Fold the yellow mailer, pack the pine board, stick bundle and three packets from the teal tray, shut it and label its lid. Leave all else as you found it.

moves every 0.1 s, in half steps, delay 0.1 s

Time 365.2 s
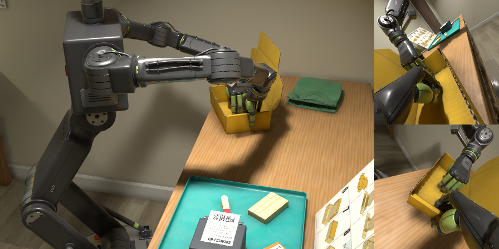C530 R553714617503598482482518597032t516534623i521581626m504581625r488580621l472593608e522629546 L542720647507596473478528593000t515449621i523447626m505449624r487449622l473447610e469664711

R498498496
hold
R500498497t500501500i500496499m500498500r500499500
hold
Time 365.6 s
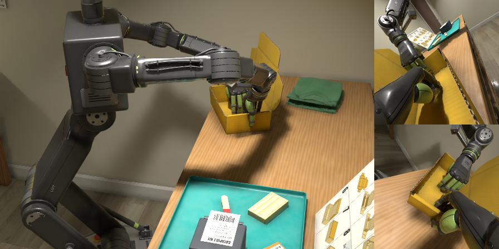C530 R553714617503598482482518597030t516535623i521579625m504580625r488579621l472593608e522629546 L542720647507596473478528593000t515449621i523447626m505449624r487449622l473447610e469664711

hold
Ri500497500r500499500
hold
hold
hold
Rr500499500
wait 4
Rr500499500
hold
Rt500501500
hold
Ri500497500
Rm500499500
hold
Rm500498500
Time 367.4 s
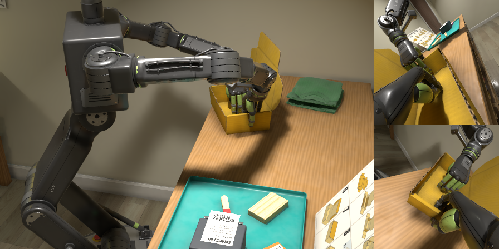C530 R553714617503598483482518597028t516536623i521578626m504579625r488577621l472593608e522629546 L542720647507596473478528593000t515449621i523447626m505449624r487449622l473447610e469664711

Ri500497500
hold
Rt500501500r500499500
Ri500497500
hold
Ri500496500
Ri500496499
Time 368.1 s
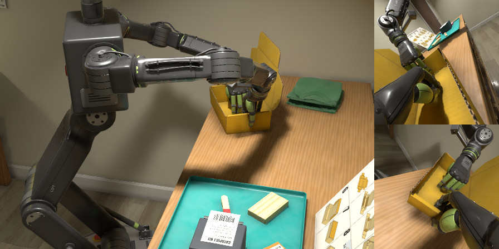C530 R553714617503598482482518597026t516537623i521578626m504578625r488576621l472593608e522629546 L542720647507596473478528593000t515449621i523447626m505449624r487449622l473447610e469664711

Rt500501500m500498500
Rr500499500
hold
hold
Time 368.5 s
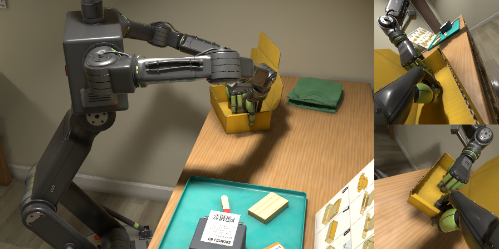C530 R553714617503598482482518597025t516537623i521577625m504577625r488576621l472593608e522629546 L542720647507596473478528593000t515449621i523447626m505449624r487449622l473447610e469664711

Ri500497500
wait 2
Rm500498500
Rt500501499
hold
Ri500496499r500499500
Rt500502499
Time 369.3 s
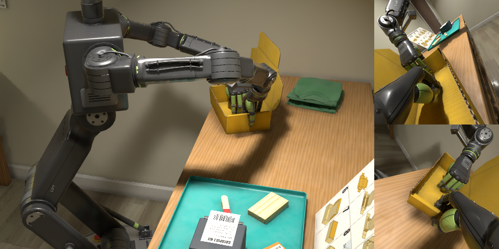C530 R553714617503598482482518597024t516538623i521576625m504577626r488575621l472593608e522629546 L542720647507596473478528593000t515449621i523447626m505450624r487449622l473447610e469664711

Rt500503499m500498499
Rt500504499i499496500r500499500
Rt500505499i499495500m500498499l500499500
Rt500505499r500499500
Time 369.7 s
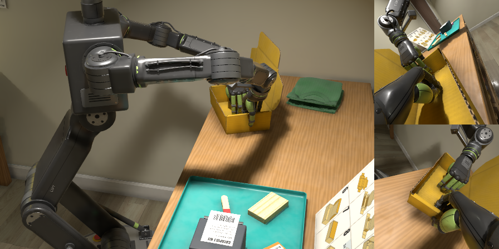C530 R553714617503598482482518597021t516539622i521575625m504576625r488574621l472592608e522629546 L542720647507596473478528593000t515449621i523447626m505450624r487449622l473447610e469664711

Rt500506498i500494499m500498500r500498500l500497501
Rt501508498i500493499m500497500l500496501
Rt501509497
Rt501510496i500492498m500497499r500498500
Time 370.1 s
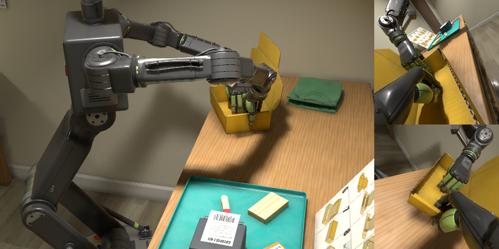C530 R553714617503598483482518597020t516540623i521574625m504575625r488573622l472588609e522629546 L542720647507596473478528593000t515449621i523447626m505449624r487449622l473447610e469664711

Rt501511495i500491498m500496499l500499500
Rt501512495r500497499l500499500
Rt501513495i500491498l500499500
Rt501514494i500490498m500496499l500499500
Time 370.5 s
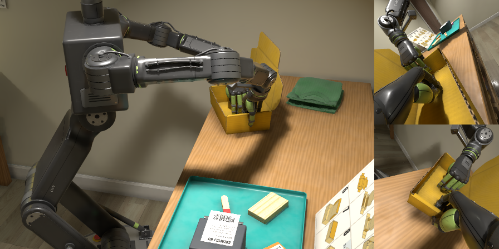C530 R553714617503598483482518597019t516540622i521573625m504574625r488572621l473587609e522629546 L542720647507596473478528593000t515449621i523447626m505450624r487449622l473447610e469664711

Rt502515494l500499500
Rt502516493i499489498m500496499l500498500
Rt502517493m500495499
Ri499488498r500497500
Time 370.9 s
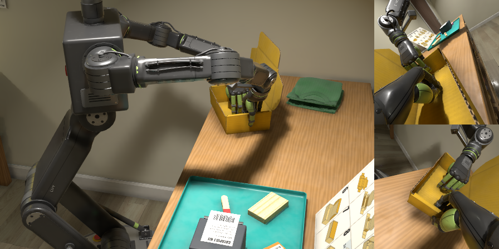C530 R553714617503598483482518597017t516541622i521573625m504573625r488572621l473585609e522629546 L542720647507596473478528593000t515449621i523447626m505450624r487449622l473447610e469664711

Rt502518492l500498500
Rt502519491i500488497m500495499
Rt502521491i500487497r500497499
Rt503521490m500495499r500496499l500498500
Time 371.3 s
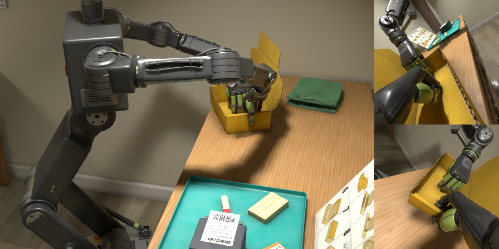C530 R553714617503598483482518597015t516542622i521571625m504572625r488571621l473583609e522629546 L542720647507596473478528593000t515449621i523447626m505450624r487449622l473447610e469664711

Rt503522490i500487497m500495499
Rt503522489i500486496m500494498
Rm500495499l500498500
Rr500497500
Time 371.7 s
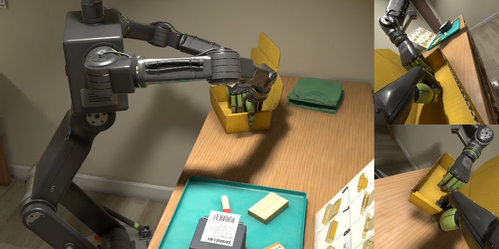C530 R553714616503598482482518597006t516546621i522567624m504568624r488568621l473581609e522629546 L542720648507596473478528593000t515449621i523447626m505450624r487449622l473447610e469664711

R496496505503500500500i499489497m500497499
Rm500497499l500498500
Rt502519490r500497500
Rl500498500
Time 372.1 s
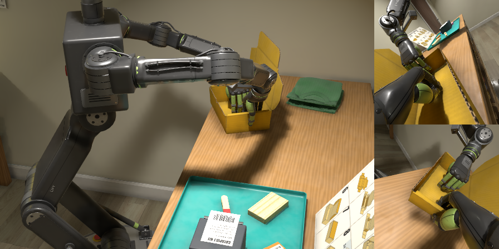C530 R553714617503599483482517597005t516546621i521566624m504567624r487566621l473577609e522629545 L542720648507596473478528593000t515449621i523447626m505450624r487449622l473447610e469664711

Rt503520490i499489497r500497499l500498500
Rr500496499
Rl500498500
Ri500489497m500497500r500497499l500498500
L496502499500498500500
R497498503l500498500 L496488499500494500500
R499498502t503521490i499488497 L496470499500492500500e494480513
R498500496m500496499l500498500 L494456500500490500500
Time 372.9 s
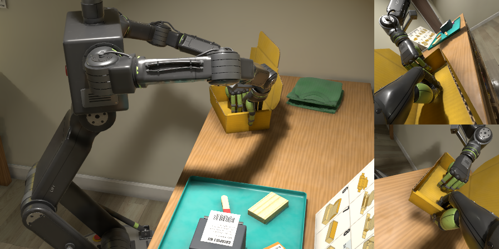C530 R553714617503599484482517597005t516547621i521567625m504567625r487566621l473574609e522629545 L542717648508596473474528593000t515449621i523447626m505450624r487449622l473447610e467662713

Ri499487496 L494454500500490500500
R498502493i500486495m500495498r501496499l500498500 L494456498500488500500
R499504492 L495456493500484500500
L495462496497480500500
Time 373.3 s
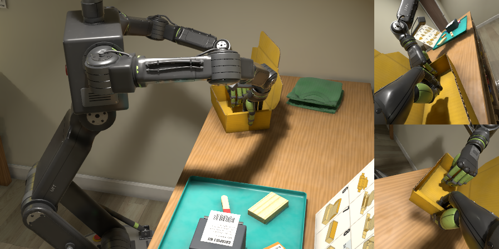C530 R553714617503599484481516597005t516547621i521567624m504567624r488566621l473572609e522630545 L541708648510596474465527590000t515449621i523447626m505450624r487449622l473447610e465657717

L494464495497476500500
Rt502520490i499485496m500495499l500498500 L492466491497472500500
L490464487497468497500
L487466481496466499500e487460518
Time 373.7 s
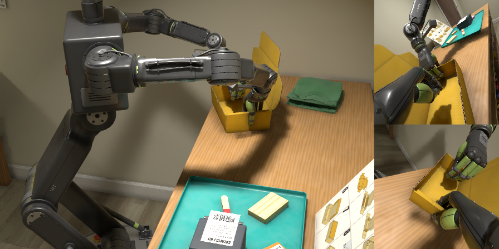C530 R553714617503599484482516597005t516548621i521567625m504567625r488566621l473571609e522630545 L540700647516595475447530580000t515449621i523447626m505450624r487449622l473447610e460652722

L485468474496466499500e491466513
Rl500498500 L485474471496468499500e490498505
L485480471494466500500e490524499
R500504494 L486488470494464500500
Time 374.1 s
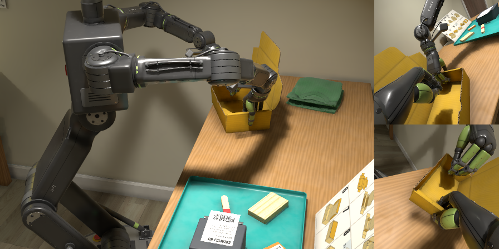C530 R553714617503599484482516597005t516548622i521567625m504568625r488566621l473569609e522630545 L537695642522595476432532565000t515449621i523447626m505450624r487449622l473447610e458650723

L489492467494462498500
Rr500495498l500498500 L492496467495464496500
L492498467497464495500
L493498465497466495500
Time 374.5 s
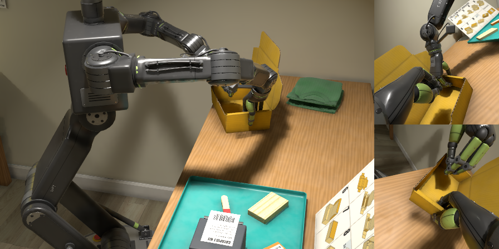C530 R553714617503599484482516597005t516548622i521567625m504567625r488566621l473568609e522630545 L535694636530593480417536543000t515449621i523447626m505450624r487449622l473447610e459661719

L494498461497468495500
Rl500498500 L496500462498472496500
L496502465497474497500
L494502464497476497500
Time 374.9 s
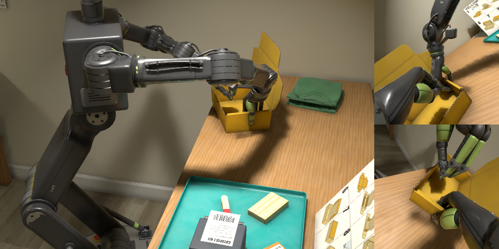C530 R553714617503599484481516597005t516548622i521567625m504567625r488566621l473566609e522630545 L535694628537592485411539521000t515449621i523447626m505450624r487449622l473447610e464673709

L493500465500478497500
L495502469500482497500e527524457
L495502472498484499500
L495500475498484499500
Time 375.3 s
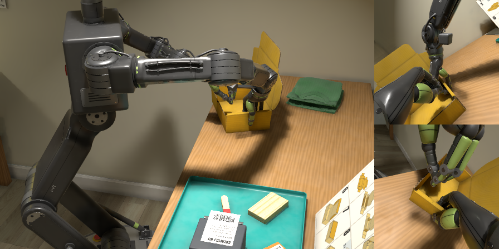C530 R553714617503599484481516597004t516548622i521567625m504567625r488566621l473565609e522630545 L534695621541591490409541505000t515449621i523447626m505450624r487449622l473447610e470679699

L496500478498486499500
hold
L498498496
hold
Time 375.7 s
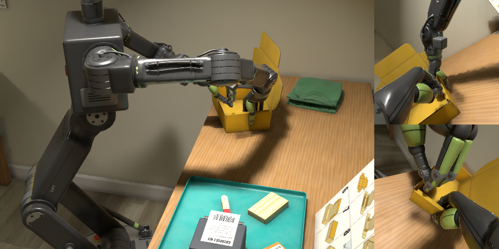C530 R553714617503599484481516597004t516548622i521567625m504567625r488566621l473565609e522630545 L533695618542590491409542499000t515449621i523447626m505450624r487449622l473447610e471682694

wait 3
L500498497
Rt501519490
L500498497
hold
hold
Lt503483491i497514494m500504498
Lt506481490i498508497
Lt521476487i501484503m499492504r499492503l499498500
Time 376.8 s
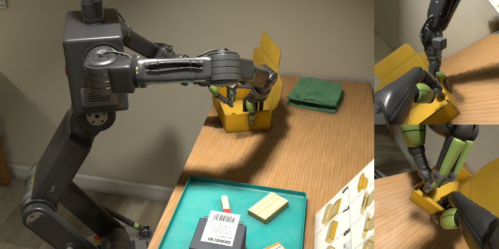C530 R553714617503599484481516597005t516547622i521567625m504567625r488566621l473565609e522630545 L533695618542590491409542499000t515449621i523446626m504450624r487449622l473447610e472682693

Lt534469479i504447497m499452507r496465505l493485502
Lt539464470i506424478m498415492r495434496l486462497
Lt526467465i504437472m501412475r496420476l486444485
Lt510475468i499464476m502444472r499446475l494450478
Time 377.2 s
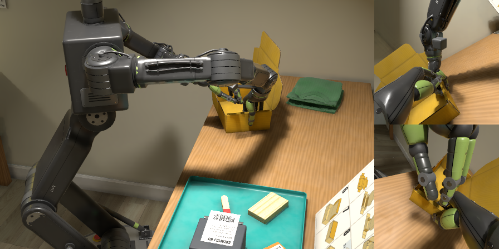C530 R554714616503599484482516597005t516547622i521567625m504567625r488566621l473565609e522630545 L533695617541591491409541499011t553416598i529384619m503397631r482400625l462422610e472682693

Rt503522488m500493498r500498500 Lt500485482i499484486m501466482r501476483l498473484
Lt497495494i498498498m500475485l501493494
L510486504t500508506i493523518m499499498r500508506l500500499
Lt495524513i489556527m499540493r502548517l504523512
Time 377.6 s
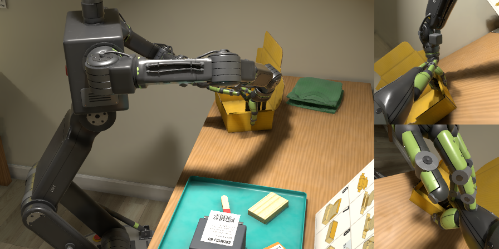C530 R554713616500599484483516597004t516548622i520567625m504567625r487566621l473565609e522631545 L532696617540591491408540499009t557397575i528362603m505386629r483361604l459384592e471682693

Lt484537512i490580521m500567463r506588496l513561504
Lt470545501i495568509m501560447r507585458l517571478
Lt472536494i501541497m501529454r505549450l513552459
Rm501494498r500497499 Lt481523496i501515497l508517464
